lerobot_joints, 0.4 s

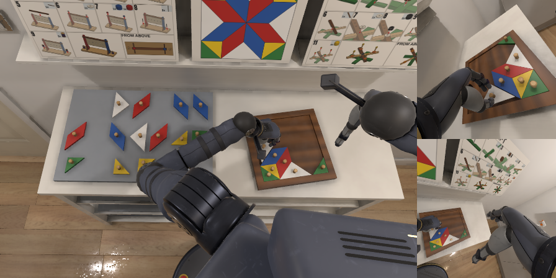R joints 116 6 -84 104 -99 98 -83, 433 86 465, 0 0 -100, 100 0 0, 96, tips 15 -12 123, 21 106 124, 4 106 125, -13 107 122, -28 104 102. L joints -1 35 -11 110 41 -63 -11, 460 248 58, 0 0 -100, -86 50 0, 22, tips 15 -28 125, 24 -65 125, 7 -66 126, -10 -40 66, -21 -39 60. Torso joints 834. Base. Camera -24 141 1057, 33 25 -91, 65 -76 3
{"right_j1.pos": 116.0, "right_j2.pos": 5.5, "right_j3.pos": -83.7, "right_j4.pos": 103.9, "right_j5.pos": -99.4, "right_j6.pos": 97.7, "right_j7.pos": -82.8, "right_grip.pos": 100, "right_thumb_x.pos": 14.9, "right_thumb_y.pos": -12.0, "right_thumb_z.pos": 123.1, "right_index_x.pos": 21.1, "right_index_y.pos": 105.6, "right_index_z.pos": 124.2, "right_middle_x.pos": 3.9, "right_middle_y.pos": 106.2, "right_middle_z.pos": 125.3, "right_ring_x.pos": -12.6, "right_ring_y.pos": 106.7, "right_ring_z.pos": 121.6, "right_little_x.pos": -28.2, "right_little_y.pos": 104.4, "right_little_z.pos": 102.2, "left_j1.pos": -1.4, "left_j2.pos": 34.5, "left_j3.pos": -10.7, "left_j4.pos": 110.0, "left_j5.pos": 40.8, "left_j6.pos": -62.6, "left_j7.pos": -11.3, "left_grip.pos": 23, "left_thumb_x.pos": 15.2, "left_thumb_y.pos": -28.2, "left_thumb_z.pos": 124.6, "left_index_x.pos": 23.8, "left_index_y.pos": -65.1, "left_index_z.pos": 125.5, "left_middle_x.pos": 6.7, "left_middle_y.pos": -65.6, "left_middle_z.pos": 125.6, "left_ring_x.pos": -10.1, "left_ring_y.pos": -40.0, "left_ring_z.pos": 66.0, "left_little_x.pos": -21.2, "left_little_y.pos": -38.8, "left_little_z.pos": 59.5, "t1.pos": 833.8, "forward.pos": 0.0, "left.pos": 0.0, "turn_left.pos": 0.0}

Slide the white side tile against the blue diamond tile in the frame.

{"right_j1.pos": 116.0, "right_j2.pos": 5.5, "right_j3.pos": -83.7, "right_j4.pos": 103.9, "right_j5.pos": -99.4, "right_j6.pos": 97.7, "right_j7.pos": -82.8, "right_grip.pos": 100, "right_thumb_x.pos": 14.9, "right_thumb_y.pos": -11.9, "right_thumb_z.pos": 123.1, "right_index_x.pos": 21.1, "right_index_y.pos": 105.6, "right_index_z.pos": 124.3, "right_middle_x.pos": 3.9, "right_middle_y.pos": 106.2, "right_middle_z.pos": 125.3, "right_ring_x.pos": -12.6, "right_ring_y.pos": 106.7, "right_ring_z.pos": 121.6, "right_little_x.pos": -28.2, "right_little_y.pos": 104.3, "right_little_z.pos": 102.2, "left_j1.pos": -2.1, "left_j2.pos": 33.9, "left_j3.pos": -11.4, "left_j4.pos": 107.5, "left_j5.pos": 40.6, "left_j6.pos": -59.9, "left_j7.pos": -12.8, "left_grip.pos": 12, "left_thumb_x.pos": 15.3, "left_thumb_y.pos": -34.2, "left_thumb_z.pos": 124.6, "left_index_x.pos": 23.8, "left_index_y.pos": -60.1, "left_index_z.pos": 125.5, "left_middle_x.pos": 6.7, "left_middle_y.pos": -59.6, "left_middle_z.pos": 125.6, "left_ring_x.pos": -10.2, "left_ring_y.pos": -39.9, "left_ring_z.pos": 66.0, "left_little_x.pos": -21.4, "left_little_y.pos": -39.3, "left_little_z.pos": 59.2, "t1.pos": 833.8, "forward.pos": 0.0, "left.pos": 0.1, "turn_left.pos": 0.0}
